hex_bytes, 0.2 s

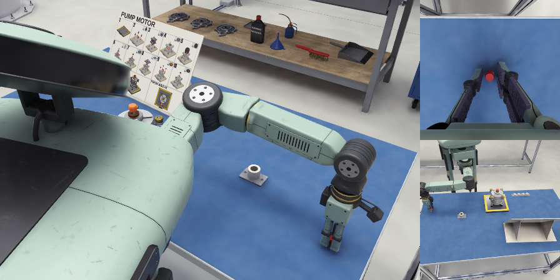R 297 775 623, 1 100 0, -58 0 -82, 27. Base. Camera 796, 0 61 79, 100 0 0

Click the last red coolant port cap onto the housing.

801802804800800800F0E800800800
